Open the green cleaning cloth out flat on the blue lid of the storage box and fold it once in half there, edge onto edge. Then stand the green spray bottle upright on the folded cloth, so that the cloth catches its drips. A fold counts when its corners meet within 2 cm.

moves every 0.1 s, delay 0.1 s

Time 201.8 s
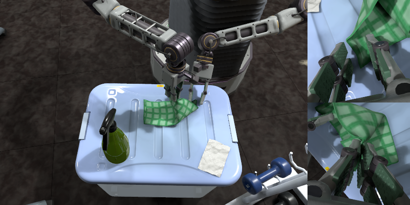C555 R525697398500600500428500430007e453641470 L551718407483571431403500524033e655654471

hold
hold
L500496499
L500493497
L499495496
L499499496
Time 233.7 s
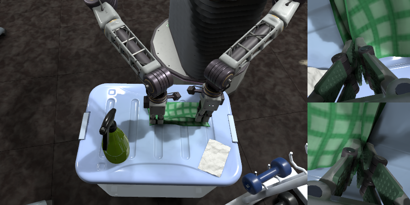C555 R511719383500600501499501400006e456642467 L554718384491599491501509600002e627631459

hold
L501498500
hold
hold
R501497498 L502497498
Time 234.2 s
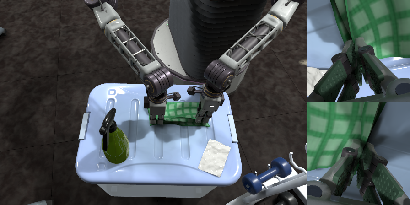C555 R511719383500600500499500400006e456642467 L554718384491599490501510600002e627631459

R502496496 L503496495
R502498496 L503497494
R502500498 L502499496
R501500499 L501500499
hold
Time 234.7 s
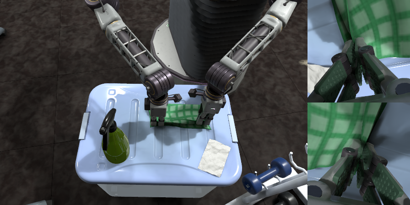C555 R512719381500600500499500400006e458642466 L555718381491599490501510600002e624631459

hold
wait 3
L502497501
hold
L501498501
hold
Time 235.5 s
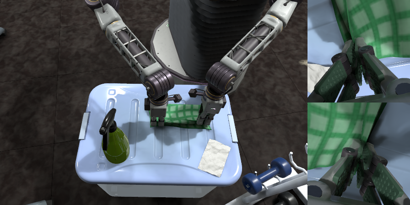C555 R512719381500600500499500400006e458642465 L556718381491599490501510599002e625631459

R500498501
R500496501 L501496501499500500500
R501488501 L501488501496500501500
R501480501 L502480501493500501500e524491493
R502479499 L504480498495500500500
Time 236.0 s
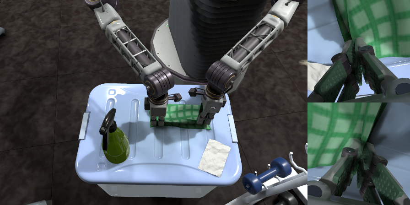C555 R512717381500600500499500400006e457642466 L555716381491599488501513599002e628631458

R502485497 L504486495
R501499496 L503499494
R501511496 L503510495
R501517498 L502516497
R500515499 L501515499
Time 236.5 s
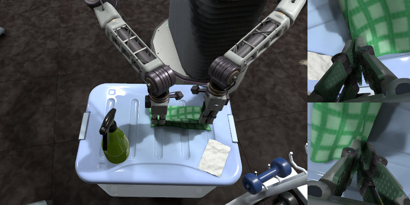C555 R512714380500600500499500400006e458641464 L557713378491598484501516599002e630629457

R499508500 L501508501
R500501501 L501501501
hold
hold
hold
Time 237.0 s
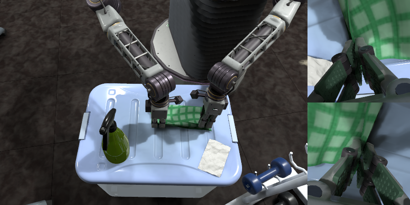C555 R512719379500600500499500400006e459643464 L557718378491598483501517599002e627631459

R500497496500500500522 L500497497499500500526
R500494492500500500524 L500494493499500500528
R501485494 L501485495
R501476498500500500506 L501475499500500500516
R499471500 L501470500
